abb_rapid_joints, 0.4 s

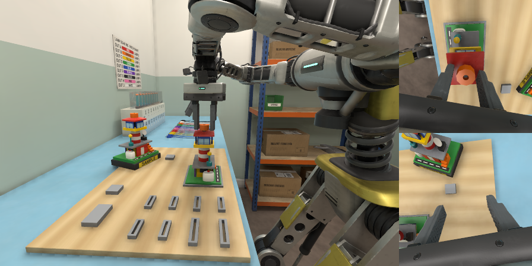R joints 92 65 -85 124 -109 76 52, 458 -230 186, 49 8 -87, 17 -99 0, 66. L joints 103 12 -95 99 -78 86 161, 382 -18 170, 0 0 -100, 97 -24 0, 37. Torso joints 380. Base. Camera 349 543 274, 8 -97 -22, -100 -8 0
T_ROB_R: MoveAbsJ [92.1,65.1,-85.3,124.4,-108.8,75.8,51.6], vmax, fine, tool0;
T_ROB_R: g_MoveTo 66.3;
T_ROB_L: MoveAbsJ [102.6,12.4,-95.3,98.6,-78.2,85.7,161.4], vmax, fine, tool0;
T_ROB_L: g_MoveTo 37.0;
Set_torso [380.0];
Set_base [0.0,0.0,0.0];

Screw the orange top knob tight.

T_ROB_L: MoveAbsJ [102.9,12.5,-95.0,98.4,-77.8,86.1,160.9], vmax, fine, tool0;
